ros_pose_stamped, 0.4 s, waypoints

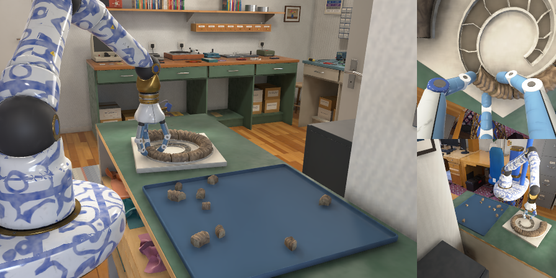R 394 389 36, 0 0 -100, 7 -100 0, 38, tips 0 -28 147, 23 14 147, -23 13 147. Base. Camera 107 -688 441, 39 86 -32, 91 -40 2
pose: {position: {x: 0.3942, y: 0.3895, z: 0.0363}, orientation: {x: -0.999, y: -0.034, z: -0.002, w: 0.000}}
gripper: {position: 0.0383}
thumb: {thumb_x: 0.0000, thumb_y: -0.0276, thumb_z: 0.1474}
index: {index_x: 0.0232, index_y: 0.0137, index_z: 0.1468}
middle: {middle_x: -0.0233, middle_y: 0.0134, middle_z: 0.1471}
base: {forward: 0.0000, left: 0.0000, turn_left: 0.000}

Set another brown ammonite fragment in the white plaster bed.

pose: {position: {x: 0.3939, y: 0.3912, z: 0.0624}, orientation: {x: -1.000, y: -0.012, z: -0.002, w: -0.001}}
gripper: {position: 0.0376}
thumb: {thumb_x: 0.0000, thumb_y: -0.0262, thumb_z: 0.1466}
index: {index_x: 0.0231, index_y: 0.0133, index_z: 0.1468}
middle: {middle_x: -0.0237, middle_y: 0.0127, middle_z: 0.1470}
base: {forward: -0.0001, left: 0.0000, turn_left: 0.000}
